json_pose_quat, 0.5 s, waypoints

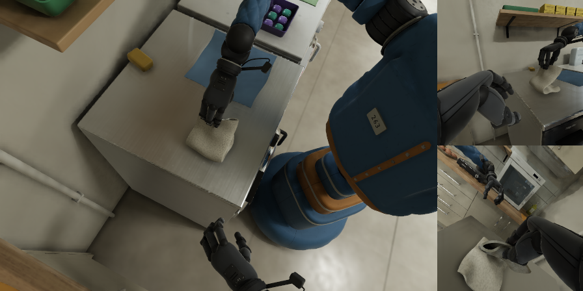R 531 -209 970, 19 20 -96, 66 70 27, 0, tips 17 34 124, 24 52 125, 6 50 125, -13 48 121. L 592 79 943, -25 -62 -74, -66 67 -34, 42, tips 17 -18 124, 26 -76 124, 6 -76 124, -15 -76 121. Camera 694 107 1618, -21 -34 -92, -94 32 9
{"right": {"position": [0.531, -0.209, 0.970], "rotation": [0.051, 0.364, 0.921, 0.128], "gripper": 0.000, "thumb": [0.017, 0.034, 0.124], "index": [0.024, 0.052, 0.125], "middle": [0.006, 0.050, 0.125], "ring": [-0.013, 0.048, 0.121]}, "left": {"position": [0.592, 0.079, 0.943], "rotation": [0.234, 0.302, -0.883, 0.274], "gripper": 0.042, "thumb": [0.017, -0.018, 0.124], "index": [0.026, -0.076, 0.124], "middle": [0.006, -0.076, 0.124], "ring": [-0.015, -0.076, 0.121]}}

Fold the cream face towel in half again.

{"right": {"position": [0.521, -0.219, 1.053], "rotation": [0.033, 0.366, 0.927, 0.080], "thumb": [0.022, 0.071, 0.107], "index": [0.022, 0.029, 0.115], "middle": [0.006, 0.040, 0.119], "ring": [-0.013, 0.047, 0.121]}, "left": {"rotation": [0.236, 0.301, -0.881, 0.277]}}
